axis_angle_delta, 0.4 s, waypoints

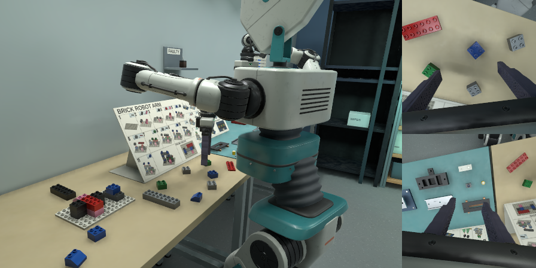R 430 -260 293, 0 0 -100, 0 100 0, 57. L 312 84 75, 0 1 -100, -68 73 1, 120. Base. Camera -449 770 438, 73 -63 -25, -64 -76 4

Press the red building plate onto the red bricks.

right position: 0.0 0.0 0.0; rotation: 0.70 0.61 -0.37 0.1
left position: -0.5 -14.5 -1.9; rotation: -0.10 -0.03 0.99 7.3
base: 0.0 0.0 0.0
